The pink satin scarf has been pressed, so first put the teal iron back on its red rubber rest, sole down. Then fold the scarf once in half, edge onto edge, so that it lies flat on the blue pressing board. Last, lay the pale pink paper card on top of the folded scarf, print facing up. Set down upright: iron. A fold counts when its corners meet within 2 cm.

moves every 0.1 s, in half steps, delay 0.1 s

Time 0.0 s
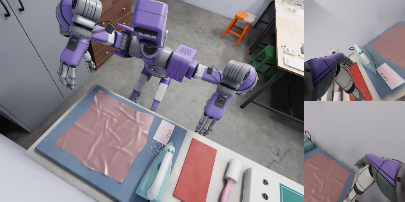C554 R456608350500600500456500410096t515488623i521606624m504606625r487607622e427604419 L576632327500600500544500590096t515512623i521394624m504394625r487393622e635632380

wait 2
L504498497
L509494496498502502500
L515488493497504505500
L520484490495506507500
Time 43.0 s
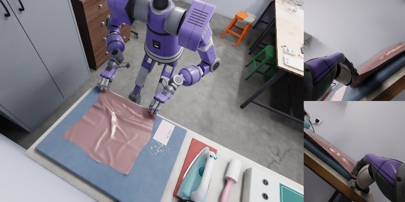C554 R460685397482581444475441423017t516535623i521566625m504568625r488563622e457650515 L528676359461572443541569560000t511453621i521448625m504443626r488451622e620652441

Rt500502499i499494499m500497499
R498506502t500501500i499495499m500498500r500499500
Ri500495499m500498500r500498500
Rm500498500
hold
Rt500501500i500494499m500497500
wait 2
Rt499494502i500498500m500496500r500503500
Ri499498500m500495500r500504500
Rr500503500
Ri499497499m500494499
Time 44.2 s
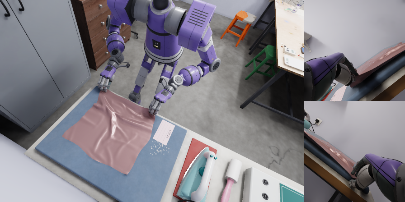C554 R460685397482580443475440424019t515532625i521565626m504567626r488564622e457649515 L528676359461572443541569560000t511453621i521448625m504443626r488451622e620652441

Rt500499500m500493499
Ri500497499m500493498
Ri500497499m500492498
hold
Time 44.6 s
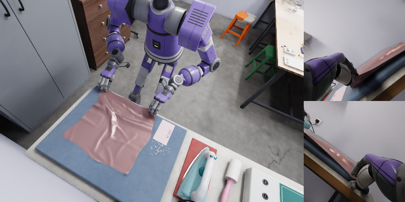C554 R460685397482580443476440424019t515530625i521564625m504566626r488564622e457649515 L528676359461572443541569560000t511453621i521448625m504443626r488451622e620652441

Rm500492498
R498510500502502500500
Ri501498500m500491497
R498510502
hold
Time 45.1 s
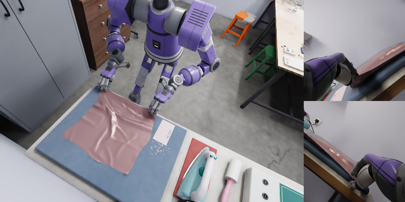C554 R461684397481580443475440424019t515530625i521563625m504565626r488564622e458650515 L528676359461572443541569560000t511453621i521448625m504443626r488451622e620652441

Ri500499500m500491497
Rm501490497
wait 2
Rm500490496
Rm500489496
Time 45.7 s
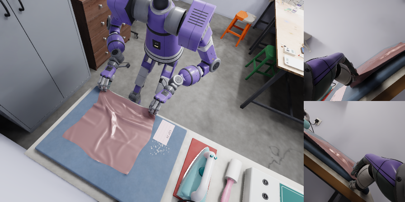C554 R460684397481580443475440424018t515530625i521563625m504565626r488564622e458650516 L528676359461572443541569560000t511453621i521448625m504443626r488451622e620652441

Ri499500500
Rm500489496
R498510502
Rm500488496
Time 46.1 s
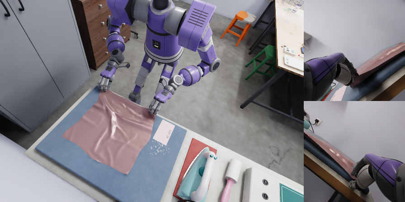C554 R460684397481580443475440424018t515530625i521563625m504565626r488564622e458650515 L528676359461572443541569560000t511453621i521448625m504443626r488451622e620652441

hold
Rm501488495
Ri501501500
Rm501488495
hold
R498510502500500498500t500501500i500499500m500493498r500499500
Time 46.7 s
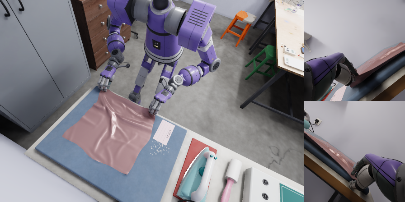C554 R460684397481580443475440424018t515530625i521563625m504564625r488564622e458650515 L528676359461572443541569560000t511453621i521448625m504443626r488451622e620652441

R499510504494500501500m500492498r500498500
R502510508488502502500i499500500m500497499r500497500
R502508508485502505500t500506498i500497499r500494500
R504510507487500505500t500504500i500496500m500498499r500497500
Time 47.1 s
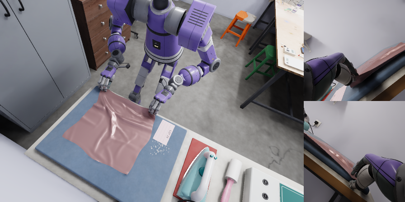C554 R461685397480576438476435428017t515532624i521564625m504565626r488562622e467651518 L528676359461572443541569560000t511453621i521448625m504443626r488451622e620652441

R504506507t500504500i500495500m500499500r500494500
Ri500497500r500499500
R500502502t500504500i500498499
R500502502t500504500
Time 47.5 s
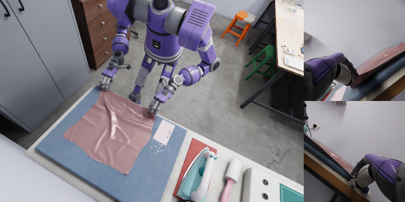C554 R461685398479572434478431431013t515536624i521564626m504564626r487559623e473651520 L528676359461572443541569560000t511453621i521448625m504443626r488451622e620652441

R500500502t500504500r500499499
R500498502t500504500
R500498500t500504500
Rt500505500
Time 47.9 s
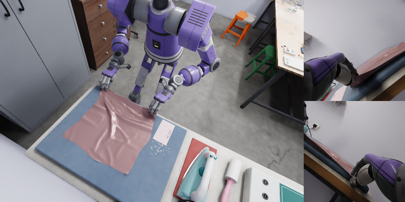C554 R461685398479573435478431431007t515541624i521563625m504564626r487558621e473651520 L528676359461572443541569560000t511453621i521448625m504443626r488451622e620652441

hold
R500496498t500503500
R497480495t500506497i500495499m500497499r500499500
R496468493
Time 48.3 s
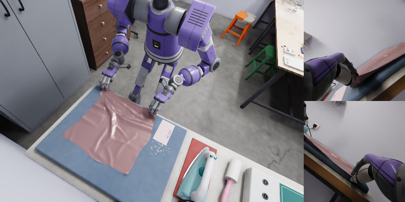C554 R461684398479573435478431431004t515544625i521562625m504564626r487558621e472651520 L528676359461572443541569560000t511453621i521448625m504443626r488451622e620652441

R496462491m500497499
R496468491
Rt501505498i499497499r500499500
R500494500t501506498m500499500
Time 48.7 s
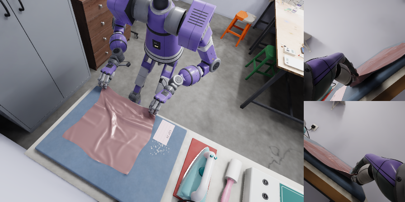C554 R460678397479573435477431431000t515547623i521559625m504561625r487557621e466650519 L528676359461572443541569560000t511453621i521448625m504443626r488451622e620652441

Rt501507498i499496499
Rt502508497i500495498m500498499r500499500
Rt502509497i500494498
Rt502510496i500493498m500498499r500498499
Rt502510495
Rt502511495i499492497m500498499
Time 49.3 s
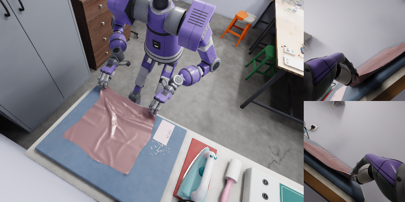C554 R460677397479573435478431431000t514549622i521560625m504560624r487554620e465650519 L528676359461572443541569560000t511453621i521448625m504443626r488451622e620652441

Rt502512495i499491497m500497499
Rt502513494
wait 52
R497498496 L500498498
R492488481502502500500 L493490485502498500500
R484476464505502497500 L487480468505498497500
R479468447511504496500 L479470449511496494500
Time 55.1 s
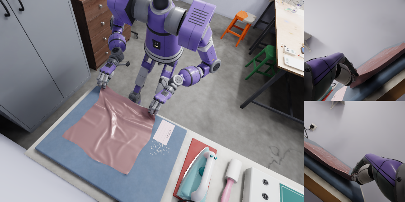C554 R459676394478573435477432431000t514549622i521560625m504560624r487554620e463650517 L527675357462573443540569560000t511453621i521448625m504443626r488451622e621652439

R474464434515504495500t503515493i500490496e410514411 L475464438515496493500t506487494i499511495m500508496e500500371
R470468427517504492500e419514396 L472468432516496490500e485498370
R468476425517504492500t503518491i499488495m501495498r500499500e439514394 L471478430516496488500t507483492i499513494m500509495e472498383
R467484421521506492500t504522488i499485494m501494497 L470488425520494488500t507479490i498515493m501510495
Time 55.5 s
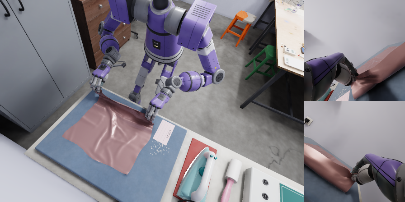C554 R454669381480580444472440425000t515550622i522560625m504560624r487554620e447653500 L523669345468580450542560568000t511453621i522449625m504443626r488451622e620653415

R466492417523506491500t504525486i499483493m500493497r501498499 L467494421524494487500t508476487i497516492m501511494
R466500415523506491500t505528483i498481492m500492496 L467502419526494486500t508473485i496517491m501513494
R464506416522506489500t505530481i498479491m500491496 L467508421524494487500t509471482i496519490m501514493
R467510419520506490500i498479491r500499500e486492395 L468512425520494488500
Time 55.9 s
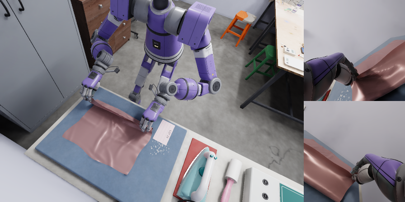C554 R447669364483589458465455418000t514552621i521560625m504559624r488552620e440656477 L516669329478590463544543579000t510451621i521449625m503442626r488451622e609653394

R468514423519504492500 L469514431516494490500i498521489
R466520425519504494500 L472518432516494490500t510472483
R468520427517506492500t506524484r500499500 L473520430514496491500
R472522432513506493500 L476520434511496494500
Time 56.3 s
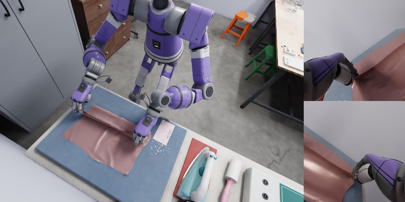C554 R440673347488596473459471414000t512557619i520560625m502560624r488551620e439654452 L510673313487596475544528585000t511451621i522449625m504442626r488451622e592651379

R470520435509504496500r500501500 L477518439507496496500i497520489
R471516441506502499500r500502501 L478514445
R474514444 L480510445e466484474
R478510452m502488494r500499500 L484510452
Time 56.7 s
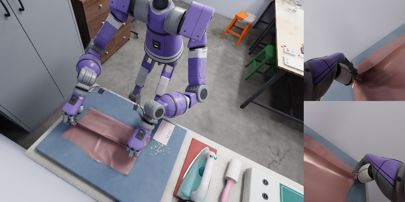C554 R435676334490597479457477413000t511557619i520560625m502563626r488553620e441650439 L505676301489597479543524587000t511450621i522449625m504442626r488451622e583649373

R482508461r500499500 L488506462
R487504478r499500500 L494504479
Rr500502500 L500502492
Rr500502501
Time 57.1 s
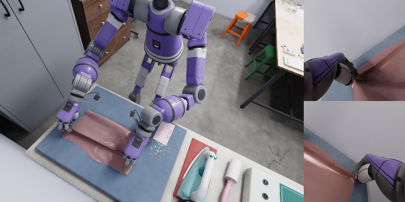C554 R432677329489597479457476413000t511557619i519560625m502563626r488553620e442648435 L503677296489597478543524587000t511450621i522449625m504442626r488451622e580647371

Rr500501500
Rt508520488i500480492m502488495r500498499
Rr500499499
Rt508518489i501481492m502489495r500499500
Rt508522486i501479491m502487494r500499500
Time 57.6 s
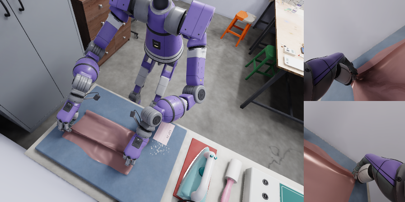C554 R432677329489597478457476413000t511557619i519560625m502563626r488552620e442649435 L503677296489597478543524587000t511450621i522449625m504442626r488451622e580647371

Rt508523485i499478490
Rt505518489i497482493m502490496r500501500 Lt508477487i497517491m500513493
Rt505515492i498484494m502492497r500502501 L500500500t507484492i498513494m500511495
Rt506510495i500486495m502493497 Lt507486493m501510495
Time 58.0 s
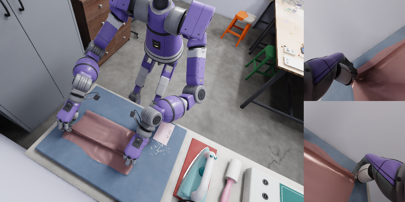C554 R432677329489597478457476413000t512558619i520560625m502561625r488552620e442649435 L503677296489597478543525587000t511450621i522449625m504442626r488451622e580647371

Rt503505498i498490496m501494497 Lt506491496i497509496m501508496
hold
Rt504506498i498489496
Rt504505498 Lt506491497
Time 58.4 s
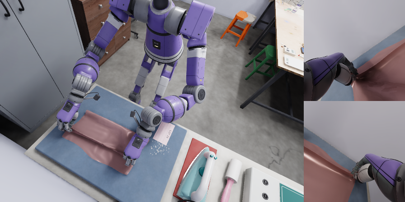C554 R432677329489597478457476413000t513557619i522560625m503562626r488553621e442649435 L503677296489597478543524587000t511451621i522448625m504442626r488451622e580647371

hold
hold
Ri499489496
hold
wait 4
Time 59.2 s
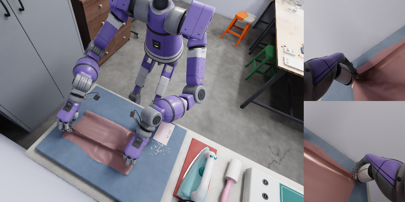C554 R432677329489597478457476413000t513557620i522560625m503563626r488553621e442649435 L503677296489597478543525587000t510451621i521448625m503442627r488451622e580647371

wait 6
R495504495 L492504493
R490508490 L485508487
R487512488 L480510484
R488510492m501493497 L485508485
R493506495t504498500i498493497m501495497r500502500 L490504492t506498499i499505498m501505497r499497500
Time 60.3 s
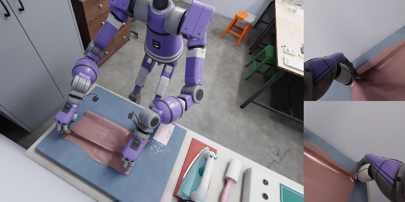C554 R431679328489597478457476413000t513557620i522560625m503563626r488553621e442648434 L501679294489597478543524587000t510451621i521448625m503442627r488451622e577647370

Rt503484504i498499499m501498499r500507501 L497502496t505510502i500496499m501499498r500492500
Rt502475505i499503500m500500499r500510501 Lt505518504i500490501m500495499r500487501
Rt503475505i499504501m500501500 Lt505518503i500489500m500495499r501492499
Rt501485502m500502500 Lt502512502r500493500
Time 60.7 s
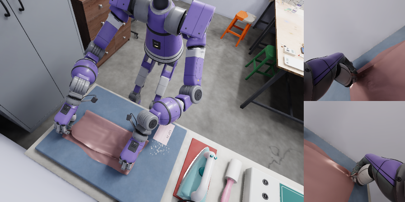C554 R430679327489597478457476413003t514543623i521560625m504561625r488560622e442648434 L499679293489597478543524587002t514460623i521444625m504440625r488443622e575646370

Rt500495500i500501500 Lt500504500i500497500
hold
Ri500501500m500501500r500501500 Lt499500500m500499500r500498500
R499498496 L500500498
R497498495t500498500i500502500m500502500r500502500 L497498496t500502500i500499500m500498500r500498500
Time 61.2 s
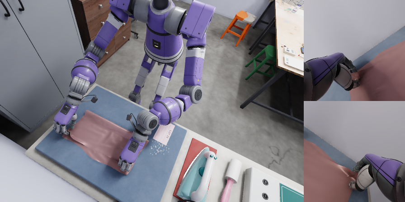C554 R430679327489597478457476413019t515530624i521564625m504564625r488564622e442648433 L499679293489597478543525587019t515470624i521436625m504436625r488436622e575646370

R494494491 L496496491
R489492488t500499500 L497492486
R487484484 L499484484
R486474482 L496474482
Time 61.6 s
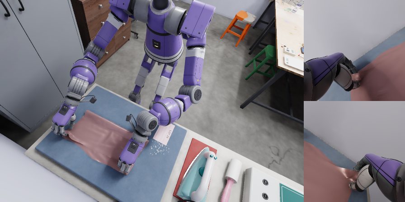C554 R428678325489597478457476413022t515528624i521565625m504565625r488566622e442646431 L499678291489597478543524587022t515472624i521435625m504434625r488434622e574645369

R487456484 L497458484
R489448488 L497446486
R493462495 L501462494
hold
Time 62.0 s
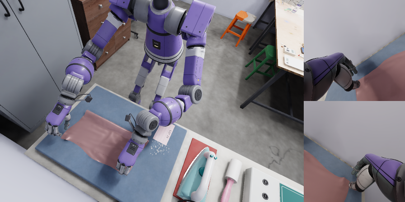C554 R426670322489597478457476413022t515528624i521565625m504565625r488566622e441643428 L498670288489597478543525587022t515472624i521435625m504434625r488434622e572642366

hold
hold
R495486515e482496514 L510498508500506500500t500504500i500496500m500496500r500496500
R489468535 L524496517500512500500
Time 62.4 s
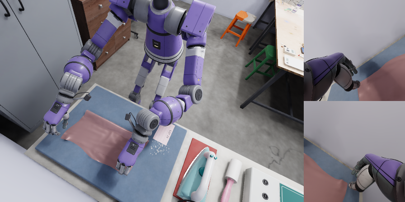C554 R425669322489597478457476413022t515528624i521565625m504565625r488566622e441642428 L499669288489597478543524587022t515472624i521435625m504434625r488434622e572642366

R479448557 L541492528500520500500
R475440575 L551490536500524500500
R465438589498496500500 L560492543502530500500
R462448594496492501500 L560494545502532500500
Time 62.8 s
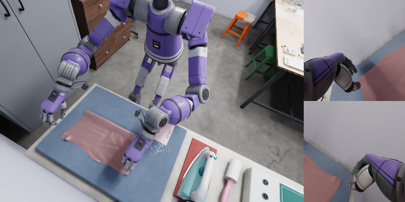C554 R422659332489597478457475413022t515528624i521565625m504566625r488566622e433642436 L506667293487597479553525581030t515476624i521431625m504430625r488430622e584642367

R456456601492486502500 L562498544500532500500e595474517
R454462604488482502500 L563506546500532500500
R453468606487480505500 L565512546502532500500
R453472606487480505500 L565516546502532500500
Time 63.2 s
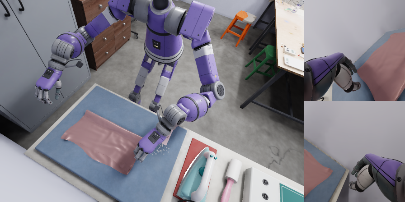C554 R414650352489595471465470411022t515528624i521565625m504566625r488566622e423639457 L518667302483597482570525567030t515476624i521431625m504430625r488430622e602638371

R453474600488480502500 L560516541502530502500
R458476591488482502500 L551516536502526502500
R467480568490486502500 L538514527502520500500
R479486545494492501500 L526510519500512500500
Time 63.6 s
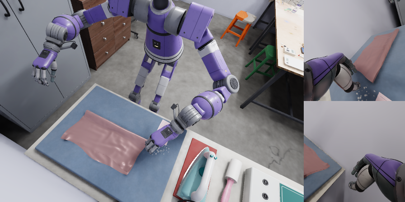C554 R404644372491592461478460411022t515528624i521565625m504566625r488566622e417628485 L530670311479597487582525552030t515476624i521431625m504430625r488430622e617631376

R490494520498496500500 L514506507500506500500
R495498507
hold
hold
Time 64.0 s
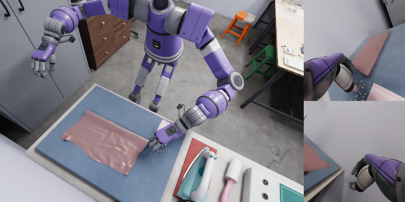C554 R402642378492591458482458411022t515528624i521565625m504566625r488566622e416622493 L533671313478597488585525546030t515476624i521431625m504430625r488430622e620629378

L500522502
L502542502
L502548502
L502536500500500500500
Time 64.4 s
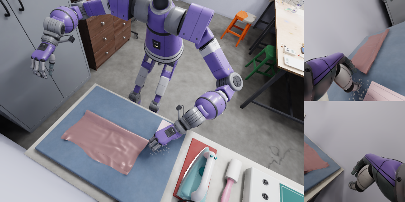C554 R402642378492591459482458411022t515528624i521565625m504566625r488566622e416621493 L533675314479597488585524547030t515476624i521431625m504430625r488430622e620630378

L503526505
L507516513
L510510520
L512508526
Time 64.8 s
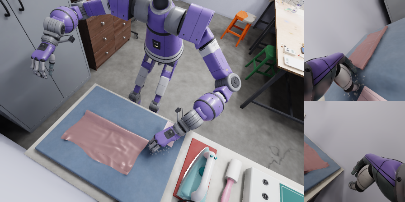C554 R402642378492591459482458411022t515528624i521565625m504566625r488566622e416621493 L534680314479597488585525547027t514473623i521431625m504430625r488430622e620632380

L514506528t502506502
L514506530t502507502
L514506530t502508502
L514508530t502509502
